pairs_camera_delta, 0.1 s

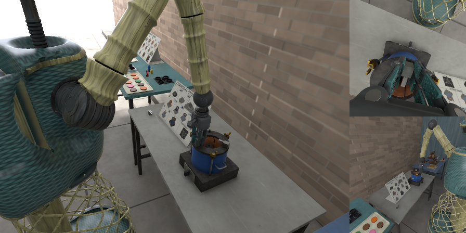R 113 114 1039, -3 84 54, -47 -49 74, 22. Base. Camera 892, 3 -84 -54

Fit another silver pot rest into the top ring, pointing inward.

position x=+1 y=+5 z=+3 rotation rx=+0.1 ry=+0.0 rz=-0.1 grip=-12 | base forward=+0 left=+0 turn_left=+0.0
